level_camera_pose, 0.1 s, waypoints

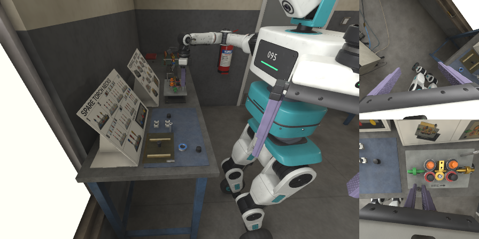R 27 420 968, 0 100 0, 12 0 99, 17. L 205 219 173, 0 100 0, -84 0 55, 128. Base. Camera 542, 0 59 81, 100 -1 0
R507605492500600500512500599017 L551555293500600500416500555128 B500500500

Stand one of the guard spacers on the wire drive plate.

R507606492500600500514500599012 L551555293500600500417500555128
